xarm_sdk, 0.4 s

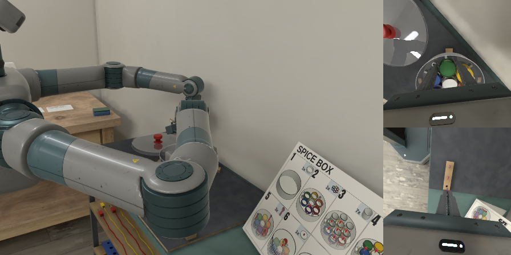R 450 -361 109, 1 1 -100, 100 -1 1, 4. L 711 52 56, 0 0 -100, 79 -62 0, 60. Base. Camera 4 -1057 646, 50 79 -35, 85 -53 2
right.set_servo_cartesian([449.9, -361.1, 109.2, 179.6, -0.3, 89.4])
right.set_gripper_position(25)
left.set_servo_cartesian([710.9, 51.5, 55.5, -179.7, 0.0, 51.9])
left.set_gripper_position(397)
base.move(0.0, 0.0, 0.0)

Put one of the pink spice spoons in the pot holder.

right.set_servo_cartesian([493.5, -272.1, 143.8, 180.0, -0.1, 82.0])
right.set_gripper_position(0)
left.set_servo_cartesian([709.4, 56.7, 86.1, -179.8, -0.1, 51.8])
base.move(-0.1, 0.0, 0.0)
